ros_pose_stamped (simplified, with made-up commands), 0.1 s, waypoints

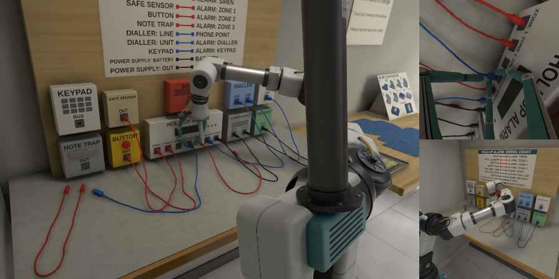R 694 -266 52, 29 -11 -95, 89 -33 31, 27, tips 0 -19 167, 18 13 200, -17 10 199. Base. Camera -79 362 495, 68 -63 -39, -66 -75 5
pose: {position: {x: 0.6945, y: -0.2662, z: 0.0519}, orientation: {x: 0.809, y: 0.566, z: 0.088, w: 0.129}}
gripper: {position: 0.0274}
thumb: {thumb_x: 0.0000, thumb_y: -0.0190, thumb_z: 0.1673}
index: {index_x: 0.0176, index_y: 0.0129, index_z: 0.2004}
middle: {middle_x: -0.0167, middle_y: 0.0102, middle_z: 0.1993}
base: {forward: 0.0000, left: 0.0000, turn_left: 0.000}

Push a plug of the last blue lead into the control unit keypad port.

pose: {position: {x: 0.6869, y: -0.2645, z: 0.0503}, orientation: {x: 0.775, y: 0.610, z: 0.104, w: 0.131}}
gripper: {position: 0.0284}
thumb: {thumb_x: 0.0000, thumb_y: -0.0186, thumb_z: 0.1675}
index: {index_x: 0.0197, index_y: 0.0128, index_z: 0.2009}
middle: {middle_x: -0.0165, middle_y: 0.0112, middle_z: 0.2002}
base: {forward: 0.0001, left: 0.0004, turn_left: 0.000}
